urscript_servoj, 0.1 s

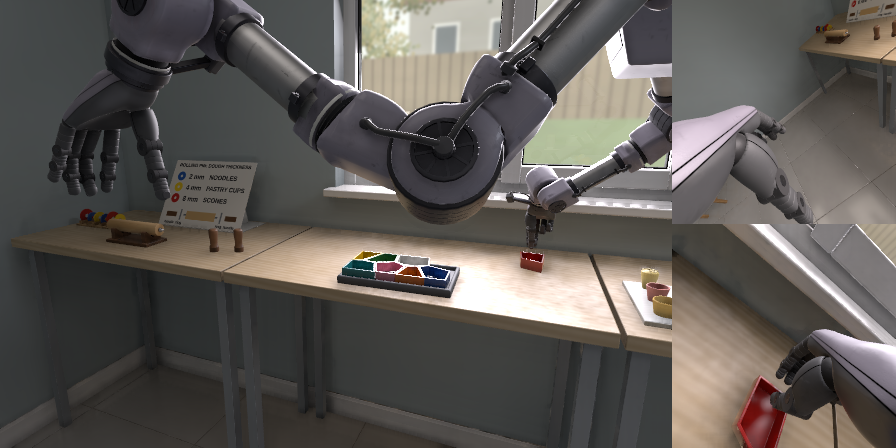R joints -39 44 94 0 -62 114, 192 -613 66, 0 1 -100, 5 -100 -1, 19, tips 15 30 125, 22 64 125, 5 64 125, -11 41 66, -27 38 59. L joints 30 27 96 27 -89 3, 593 425 352, 0 0 -100, -100 0 0, 96, tips 15 12 123, 26 -105 124, 5 -106 125, -16 -106 122, -40 -102 103. Torso joints 677. Base. Camera 119 773 429, 46 -86 -23, -88 -47 -1
servoj([-0.6852, 0.7691, 1.6478, -0.0057, -1.0882, 1.9852]) # right
rq_move(205) # right
set_thumb([0.015, 0.030, 0.125]) # right
set_index([0.022, 0.064, 0.125]) # right
set_middle([0.005, 0.064, 0.125]) # right
set_ring([-0.011, 0.041, 0.066]) # right
set_little([-0.027, 0.038, 0.059]) # right
servoj([0.5186, 0.4721, 1.6841, 0.4684, -1.5448, 0.0515]) # left
rq_move(0) # left
set_thumb([0.015, 0.012, 0.123]) # left
set_index([0.026, -0.105, 0.124]) # left
set_middle([0.005, -0.106, 0.125]) # left
set_ring([-0.016, -0.106, 0.122]) # left
set_little([-0.040, -0.102, 0.103]) # left
set_torso([0.677])
set_base([0.000, 0.000, 0.0000])

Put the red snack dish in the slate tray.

servoj([-0.6869, 0.7620, 1.6064, -0.0249, -1.0445, 1.9851]) # right
rq_move(204) # right
set_ring([-0.012, 0.041, 0.066]) # right
set_little([-0.027, 0.038, 0.060]) # right
